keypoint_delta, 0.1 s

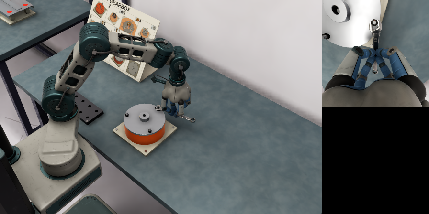R 61 1009 948, -1 100 0, 94 0 33, 7, tips 0 -13 157, 14 0 158, 0 13 158, -12 0 158. Base. Camera 1966, 0 72 69, 100 0 0

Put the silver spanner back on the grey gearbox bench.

R515495496506500500493500496t500521487i466500476m500469478r532500477 B500500500
